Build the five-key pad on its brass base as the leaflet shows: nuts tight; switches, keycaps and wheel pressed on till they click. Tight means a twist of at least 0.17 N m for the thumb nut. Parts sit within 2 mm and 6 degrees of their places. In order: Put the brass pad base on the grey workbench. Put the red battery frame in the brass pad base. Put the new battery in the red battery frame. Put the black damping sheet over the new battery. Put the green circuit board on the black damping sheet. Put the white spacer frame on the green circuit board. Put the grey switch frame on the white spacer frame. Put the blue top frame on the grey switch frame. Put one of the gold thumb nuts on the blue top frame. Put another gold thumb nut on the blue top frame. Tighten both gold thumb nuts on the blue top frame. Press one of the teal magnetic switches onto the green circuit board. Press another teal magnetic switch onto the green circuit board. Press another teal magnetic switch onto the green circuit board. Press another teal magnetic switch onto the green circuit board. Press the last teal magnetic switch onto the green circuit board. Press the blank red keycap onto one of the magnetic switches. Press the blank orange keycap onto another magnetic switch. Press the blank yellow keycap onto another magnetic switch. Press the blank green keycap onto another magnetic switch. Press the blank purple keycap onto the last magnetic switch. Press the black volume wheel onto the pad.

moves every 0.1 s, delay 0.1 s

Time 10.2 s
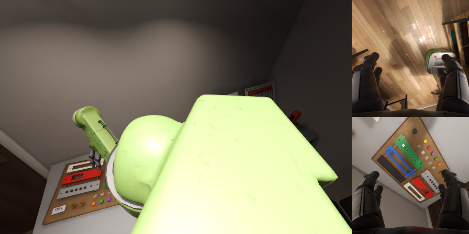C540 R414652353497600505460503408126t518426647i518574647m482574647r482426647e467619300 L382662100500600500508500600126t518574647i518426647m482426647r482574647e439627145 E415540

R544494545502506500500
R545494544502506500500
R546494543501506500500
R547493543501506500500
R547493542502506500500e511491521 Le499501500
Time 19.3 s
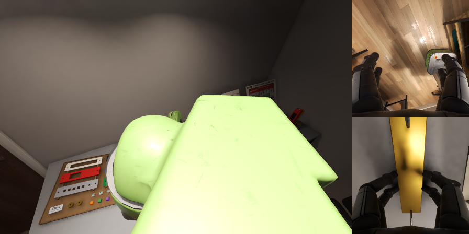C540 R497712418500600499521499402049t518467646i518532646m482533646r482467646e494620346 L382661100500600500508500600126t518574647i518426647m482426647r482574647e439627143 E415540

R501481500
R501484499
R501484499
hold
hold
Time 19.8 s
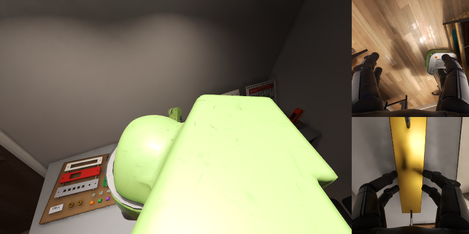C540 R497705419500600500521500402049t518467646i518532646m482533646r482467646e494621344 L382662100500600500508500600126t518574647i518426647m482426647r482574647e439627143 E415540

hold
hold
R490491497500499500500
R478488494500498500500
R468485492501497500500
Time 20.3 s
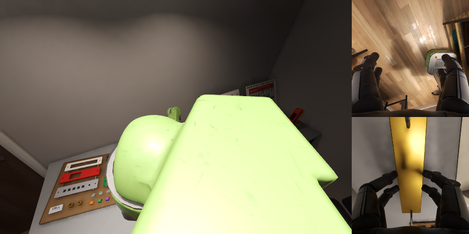C540 R494704418500600500522500403049t518467646i518532646m482533646r482467646e493621343 L382661100500600500508500600126t518574647i518426647m482426647r482574647e439627143 E415540

R462484491500497500500
R460482490500497500500
R459482490500497500500
R460483490500496500500
R460483491500496501500
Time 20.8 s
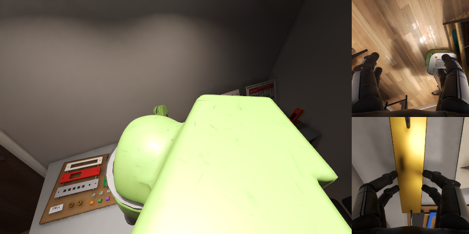C540 R473697414500600500528500404049t518467646i518532646m482533646r482467646e485624338 L382662100500600500508500600126t518574647i518426647m482426647r482574647e439627144 E415540

R461484488500497501500
R461484485500497500500
R464487478500497500500
R467489473500497501500
R472493466499497501500
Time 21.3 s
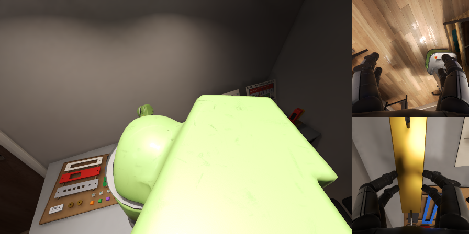C540 R452691405500600501534500406049t518467646i518532646m482533646r482467646e476625332 L382662100500600500508500600126t518574647i518426647m482426647r482574647e439627143 E415540

R476494464499497500500
R479496461
R481497460500498500500
R483499459
R484499459499498501500t500528491
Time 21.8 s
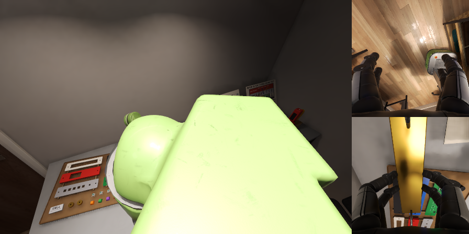C540 R439691385500600501538501408049t518467646i518532646m482533646r482467646e473632317 L382662100500600500508500600126t518574647i518426647m482426647r482574647e439627144 E415540

R484499459499498501500
R483499459500498500500
R483500459
R483500459499498500500
R484500459
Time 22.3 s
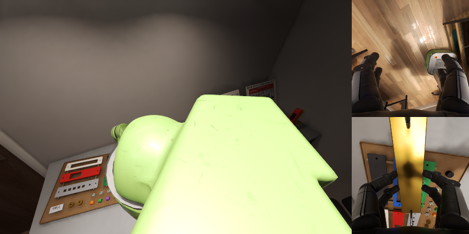C540 R430693364500600501541501409049t518467646i518532646m482533646r482467646e475637302 L382662100500600500508500600126t518574647i518426647m482426647r482574647e439627144 E415540

R484500460499498500500
R484500459
R485500459
R486502459500501501500
R486503459500502501500
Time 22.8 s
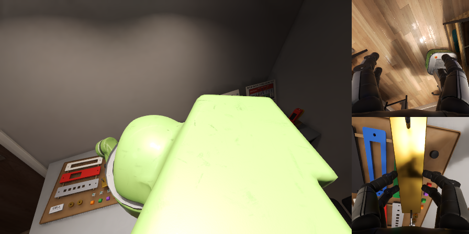C540 R421694342500600501543500410049t518467646i518532646m482533646r482467646e477640291 L383662100500600500508500600126t518574647i518426647m482426647r482574647e440627144 E415540

R486503459499502500500
R486503459499502500500
R487505459499503500500
R487505459500504501500
R487504459500504501500
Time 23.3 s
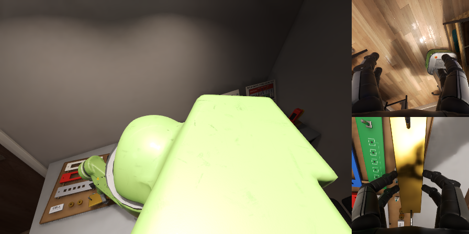C540 R413699319500600501538501408049t518467646i518532646m482533646r482467646e481643284 L383662100500600500508500600126t518574647i518426647m482426647r482574647e440627144 E415540

R488504459499504501500
R487504460499504501500
R487505461500503500500
R488505463500503500500
R490506467499503501500
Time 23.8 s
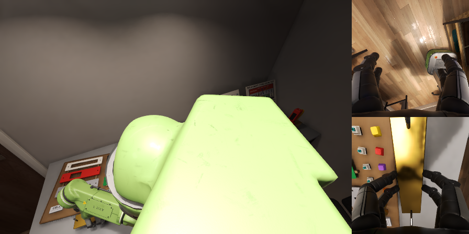C540 R405703297500600502531501405049t518467646i518532646m482533646r482467646e481646280 L383662100500600500508500600126t518574647i518426647m482426647r482574647e440627145 E415540

R493508478499502501500
R497511489
R500511497
R501509500
R501505502
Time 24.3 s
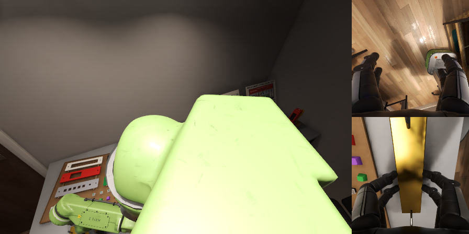C540 R403710289500600501529501404049t518467646i518532646m482533646r482467646e480648279 L383662100500600500508500600126t518574647i518426647m482426647r482574647e440627145 E415540

R501502501
R501500500
hold
hold
hold
R501501500t500514497i500479495m500479495r500521495
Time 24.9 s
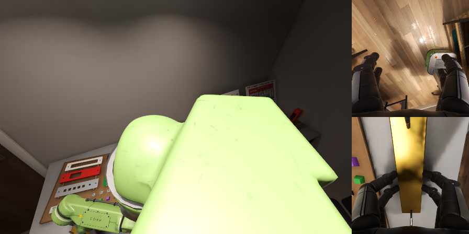C540 R402712289500600501529501404049t518467646i518532646m482532646r482467646e479649279 L382662100500600500508500600126t518574647i518426647m482426647r482574647e439627145 E415540

Rt499500500i500499500m500499500r500501500
Rt500499500i500501500m500501500r500499500
Rt500499500i500501500m500501500r500499500
Rt500499500i500502500m500502500r500499500
Rt500498500i500502500m500502500r500498500
Rt500492500i500509500m500509500r500492500
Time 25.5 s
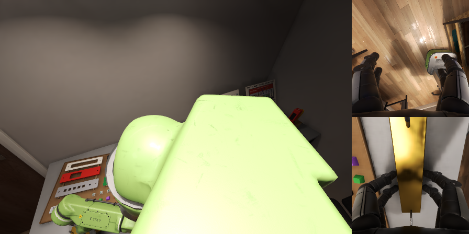C540 R402712289499600501529501404055t518464646i518535646m482535646r482464647e479649280 L382662100500600500508500600126t518574647i518426647m482426647r482574647e439627145 E415540

Ri500510500m500510500
Rt500495500i500511500m500511500
Ri500508500m500508500r500498500
hold
hold
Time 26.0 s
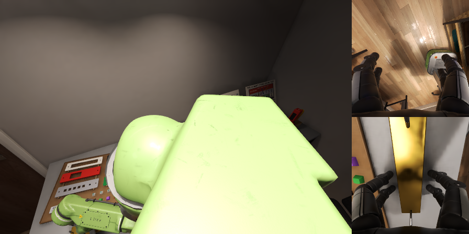C540 R402712289500600501529501404072t518457646i518545646m482545646r482457647e479649279 L382662100500600500508500600126t518574647i518426647m482426647r482574647e439627145 E415540

R501493501
R502480501i500500501m500501500
R502468503i500497500m500497500
R503463507i500496500m500496500
R507463517i500496500
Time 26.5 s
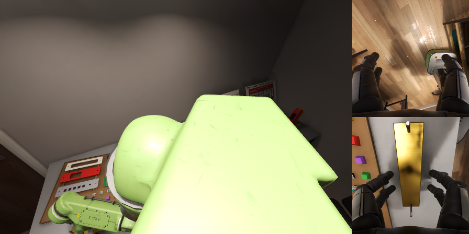C540 R403705289499600501529501404074t518457646i518547647m482547646r482457647e480647279 L382662100500600500508500600126t518574647i518426647m482426647r482574647e439627145 E415540

R513466531
R517469540
R519472544
R517477539
R513482530500500499500
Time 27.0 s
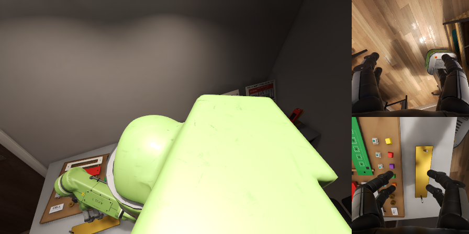C540 R409687305499600500529501404070t518457646i518543647m482544646r482457647e481641281 L382662100500600500508500600126t518574647i518426647m482426647r482574647e439627145 E415540

R508489519
hold
R501499502
hold
hold
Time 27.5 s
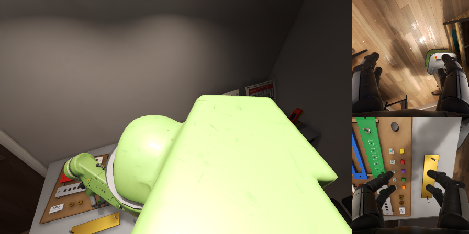C540 R412682314500600500529500404070t518457646i518543647m482544646r482457647e481638283 L382662100500600500508500600126t518574647i518426647m482426647r482574647e439627145 E415540

hold
R502500501
R502500502
hold
hold
hold
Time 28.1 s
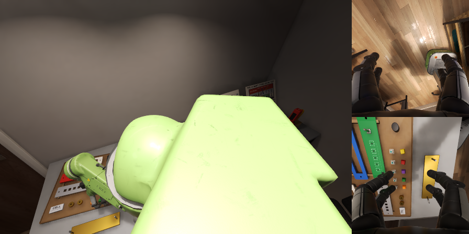C540 R413682314500600501529501404070t518457646i518543647m482544646r482457647e481638283 L382662100500600500508500600126t518574647i518426647m482426647r482574647e439627145 E415540

B502501500
B508504500
B516509500
B524514500
B532519500
B540523500
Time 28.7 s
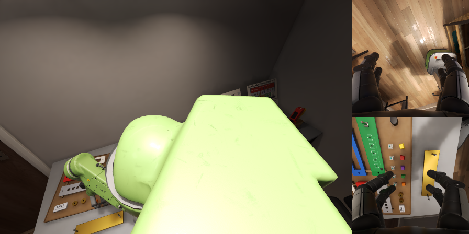C540 R411682313499600500529500404070t518457646i518543647m482544646r482457647e478638282 L381661100500600500508500600126t518574647i518426647m482426647r482574647e437627143 E415540

B546526500
B549528500
B552530499
B554531499
B556531500
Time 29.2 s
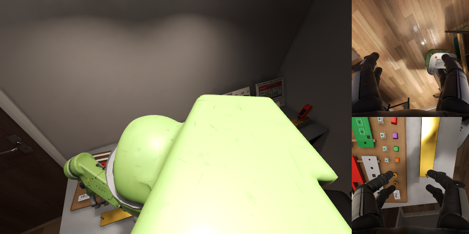C540 R412682314500600501529500404070t518457646i518543647m482544646r482457647e481638283 L382662100500600500508500600126t518574647i518426647m482426647r482574647e439627145 E415540

B555530500
B552529500
B548528500
B544526500
B538522499
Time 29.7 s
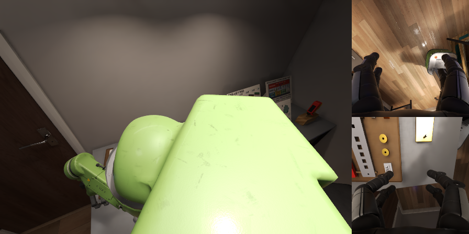C540 R413682314500600501529501404070t518457646i518543647m482544646r482457647e482638283 L383662100500600500508500600126t518574647i518426647m482426647r482574647e440627145 E415540

B532518499
B524513500
B516509500
hold
hold
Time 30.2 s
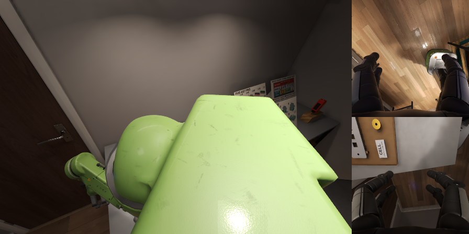C540 R414682315500600501529501404070t518457646i518543647m482544646r482457647e483638284 L383663101500600500508500600126t518574647i518426647m482426647r482574647e441627146 E415540

hold
hold
hold
hold
hold
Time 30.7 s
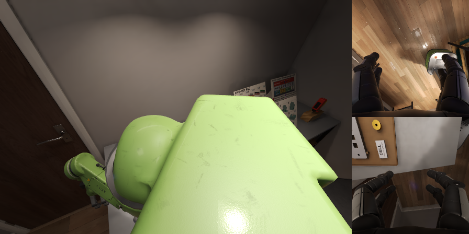C540 R412682314500600500529501404070t518457646i518543647m482544646r482457647e480638282 L382662100500600500508500600126t518574647i518426647m482426647r482574647e438627144 E415540

hold
hold
hold
hold
R500504501e499504500 L501503501e499504500
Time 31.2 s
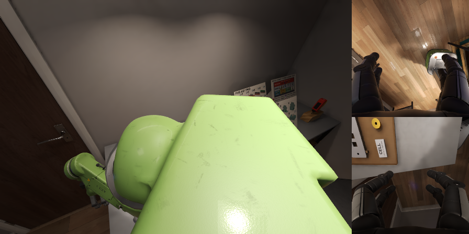C540 R413682314500600501529501404070t518457646i518543647m482544646r482457647e481638283 L382662100500600500508500600126t518574647i518426647m482426647r482574647e439627145 E415540

R500512500e499512500 L500511501e499512500
R501519500e499519500 L500519501e499519500
R501523501e500523500 L500523500e499523500
R501524501e500523500 L501523500e500523500
R501520500e499521500 L502519501e500521500
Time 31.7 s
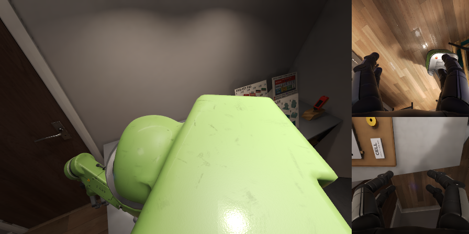C540 R413683314500600501529501404070t518457646i518543647m482544646r482457647e481639283 L382663100500600500508500600126t518574647i518426647m482426647r482574647e439627145 E415540

R501513500e499515500 L502512501e499515500
hold
R501500501
hold
hold
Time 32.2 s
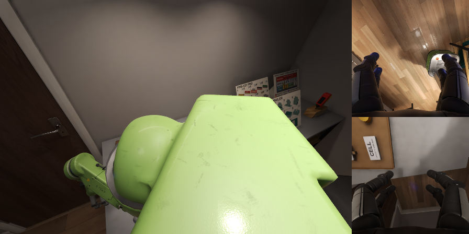C540 R413682314500600501529501404070t518457646i518543647m482544646r482457647e481638283 L382662100500600500508500600126t518574647i518426647m482426647r482574647e439627145 E415540

R505500512t500502500i500498500m500498500r500502500
R509499526t500503500i500496500m500495500r500504500
R512499538t500512499i500482498m500482498r500518498
R515499547500501500500t500502500i500497500m500497500r500503500
R517498552i500501500r500499500
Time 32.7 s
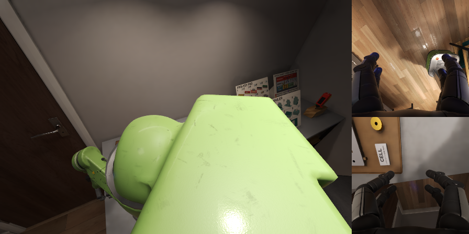C540 R415682324500600500529500404061t518461646i518538646m482538646r482462646e480638285 L382662100500600500508500600126t518574647i518426647m482426647r482574647e439627145 E415540

R518498554m500507501
R518498555501501500500
R518498555
R518498555
R518498555501501500500
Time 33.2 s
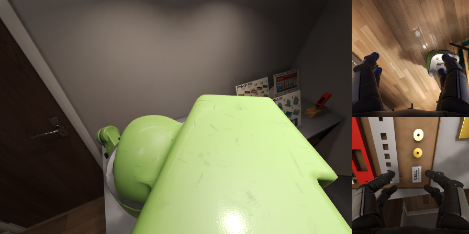C540 R424681352500600499528499404062t518461646i518539646m482539646r482461646e475635297 L382662100500600500508500600126t518574647i518426647m482426647r482574647e439627145 E415540

R518498555
R517498555
R516498550
R514499544501501500500
R510505530
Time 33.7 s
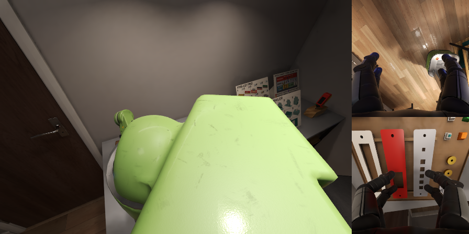C540 R433681381500600499527499404062t518461646i518539646m482539646r482461646e471630315 L382662100500600500508500600126t518574647i518426647m482426647r482574647e439627144 E415540

R506510516
R503508506
hold
hold
hold
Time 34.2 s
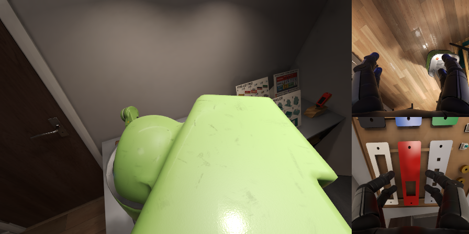C540 R436684390500600499526499403062t518461646i518539646m482539646r482461646e470628322 L382662100500600500508500600126t518574647i518426647m482426647r482574647e439627144 E415540

hold
hold
R500500499
hold
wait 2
R496509498
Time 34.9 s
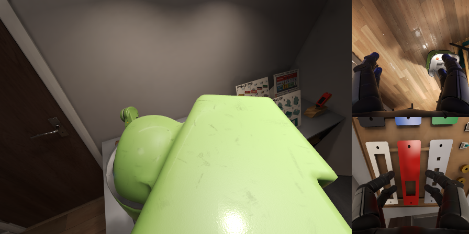C540 R436684390500600500526500403062t518461646i518539646m482539646r482461646e470629321 L382662100500600500508500600126t518574647i518426647m482426647r482574647e439627144 E415540

R491518497
R489520497
R491517498
R495514498
R500511500
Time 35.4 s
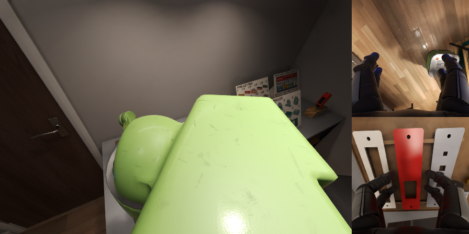C540 R432692389500600499526499403062t518461646i518539646m482539646r482461646e468631321 L382662100500600500508500600126t518574647i518426647m482426647r482574647e439627144 E415540

R501509500
R501506500
R501503500
hold
R501500499
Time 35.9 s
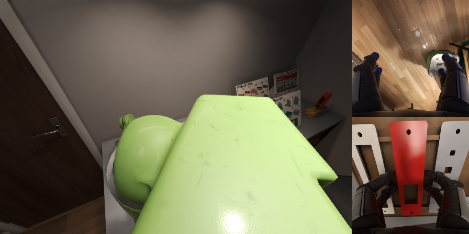C540 R431696389500600500526500403062t518461646i518539646m482539646r482461646e468633321 L382662100500600500508500600126t518574647i518426647m482426647r482574647e439627144 E415540

hold
Rt500503500i500497500m500497500r500503500
Rt500505500i500495500m500495500r500505500
hold
Rt500505500i500495500m500495500r500505500
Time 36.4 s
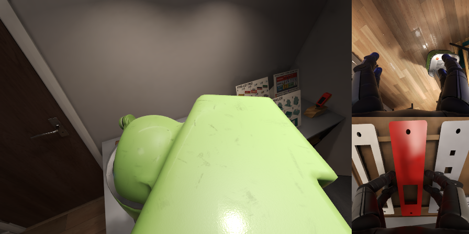C540 R431697389500600500526500403058t518463646i518537646m482537647r482463646e468633321 L382662100500600500508500600126t518574647i518426647m482426647r482574647e439627144 E415540

Rt500505500i500495500m500495500r500505500
Rt500501500i500499500m500498500r500501500
Rt500509498i500485497m500485497r500514497
Rt500519495i500472492m500472492r500527492
Rt500525492i500464487m500464487r500536487
Ri500465488r500535488
Ri500466488m500466488
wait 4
R501498500
hold
hold
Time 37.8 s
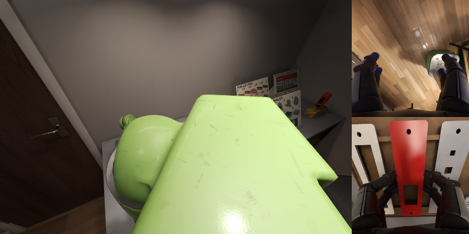C540 R431697389500600500526500403050t518467646i518533646m482533646r482467646e468633321 L382662100500600500508500600126t518574647i518426647m482426647r482574647e439627144 E415540

hold
R501495500
R501491499
R504485497
R509481492
R521483481
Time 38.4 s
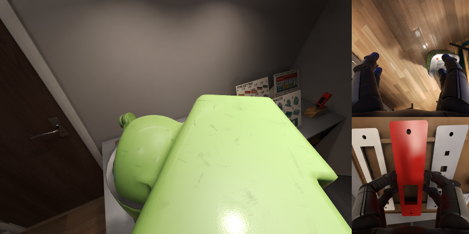C540 R432692388500600500526500403050t518467646i518533646m482533646r482467646e469632320 L382662100500600500508500600126t518574647i518426647m482426647r482574647e439627144 E415540

R534488469500499500500
R542492460
R546493457499499500500
R547495456
R546495457499499499500
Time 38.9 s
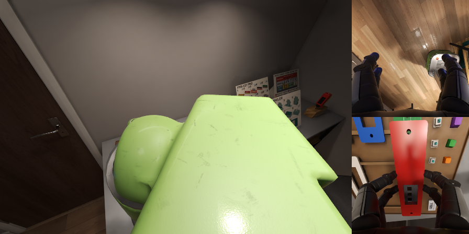C540 R452686370499600501527502404050t518467646i518533646m482533646r482467646e481637302 L382662100500600500508500600126t518574647i518426647m482426647r482574647e439627144 E415540

R546495457
R546495457499499499500
R544496460e514490454 Le500501500
R539496464498499499500
R530497472
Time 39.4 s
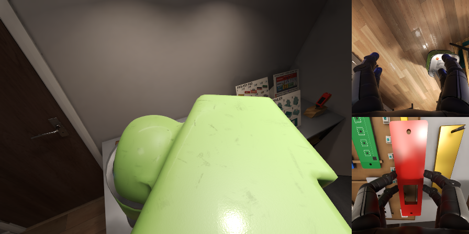C540 R475684348499600502528502404050t518467646i518533646m482533646r482467646e492637275 L382663100500600500508500600126t518574647i518426647m482426647r482574647e439628145 E415540

R521499481499499499500
R512500491
hold
hold
R501500500
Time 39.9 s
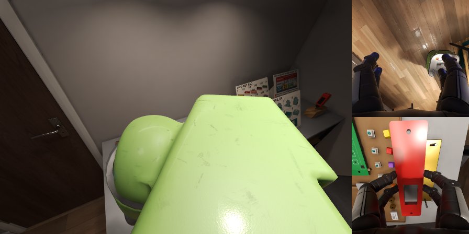C540 R483683341500600501529501404050t518467646i518533646m482533646r482467646e493634265 L382663100500600500508500600126t518574647i518426647m482426647r482574647e439628145 E415540

R501500498e500505499
R501501490e501506492
R501502482e503505483
R501503474499500500500
R500504472
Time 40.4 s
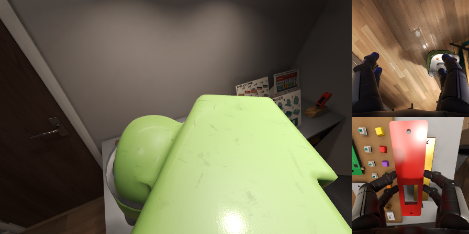C540 R483682335500600501529501404050t518467646i518533646m482533646r482467646e493634261 L382662100500600500508500600126t518574647i518426647m482426647r482574647e439627144 E415540

R500506478
R501507486
R501505494499500500500
hold
hold
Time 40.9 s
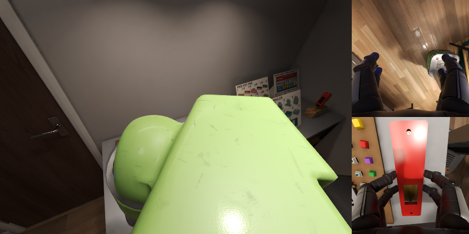C540 R483685326500600500529500404050t518467646i518533646m482533646r482467646e495634252 L382662100500600500508500600126t518574647i518426647m482426647r482574647e439627145 E415540

hold
hold
hold
R501501501
hold
R501501501
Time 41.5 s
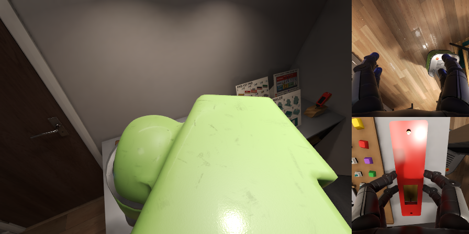C540 R483686326500600499530499404050t518467646i518533646m482533646r482467646e495634252 L382662100500600500508500600126t518574647i518426647m482426647r482574647e439627145 E415540

hold
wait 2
R501500502
R501502502
R501504501e500506500
R501505501e500508500
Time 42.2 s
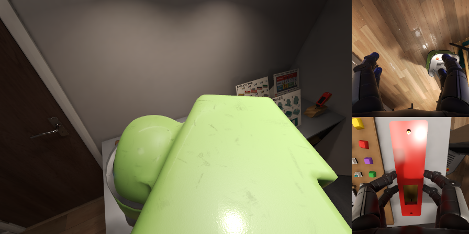C540 R483686327500600499530499404050t518467646i518533646m482533646r482467646e495635252 L382662100500600500508500600126t518574647i518426647m482426647r482574647e439627145 E415540

R501503501e500506500 Le500499500
hold
hold
hold
R501507501
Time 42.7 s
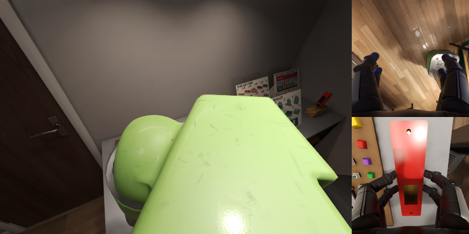C540 R483687327500600500530500404050t518467646i518533646m482533646r482467646e495636252 L382661100500600500508500600126t518574647i518426647m482426647r482574647e439626145 E415540

R501514501
R501516501
R501514501
R501511500
R501508501
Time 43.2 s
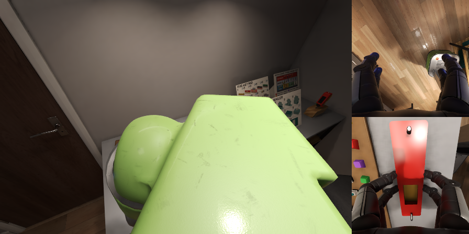C540 R483694327500600499530499404050t518467646i518533646m482533646r482467646e495638252 L382661100500600500508500600126t518574647i518426647m482426647r482574647e439626145 E415540

R501504501
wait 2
R501500500t500512498i500482496m500482496r500518496
Rt500501500i500499500m500499500r500501500
Rt500499500i500501500m500501500r500499500
R501500501t500499500i500501500m500501500r500499500
Rt500498500i500501500m500501500r500499500
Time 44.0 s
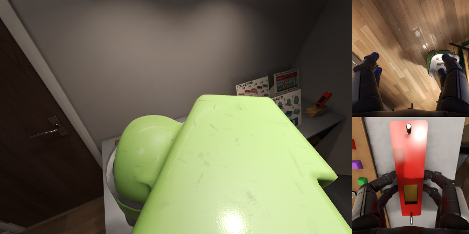C540 R483695327500600500530500404054t518465646i518535646m482535646r482465646e496639252 L382661100500600500508500600126t518574647i518426647m482426647r482574647e439626145 E415540

Rt500498500i500502500m500502500r500498500
Rt500494500i500506500m500506500r500494500
Rt500495500i500506500
Ri500504500m500504500
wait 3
R500493501
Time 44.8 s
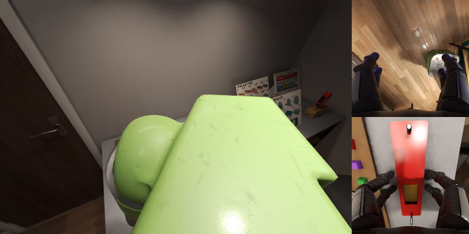C540 R483695327500600499530500404065t518459646i518541646m482541646r482459646e495639252 L382661100500600500508500600126t518574647i518426647m482426647r482574647e439626145 E415540

R499481503
R492477514
R480483532
R471491546
R467496553
